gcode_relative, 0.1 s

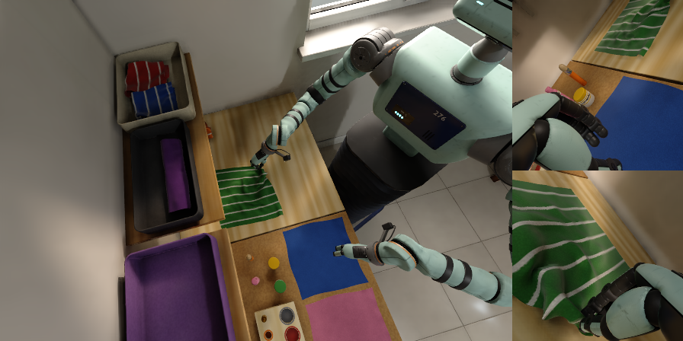R 454 -291 37, 0 0 -100, 97 -23 0, 0, tips 13 34 105, 18 44 106, 3 43 106. L 425 172 122, 0 0 -100, -80 59 0, 25, tips 13 -20 104, 18 -58 105, 3 -58 105. Base. Camera 656 75 955, -18 -36 -92, -81 58 -7

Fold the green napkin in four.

T1 G91 G1 X3.7 Y5.9 Z0.0 A-0.2 B0.0 C1.1 S0.0
T2 G91 G1 X0.0 Y0.0 Z0.0 A0.0 B0.0 C0.0 S25.5
M100 (base) 0.9 2.0 -1.1
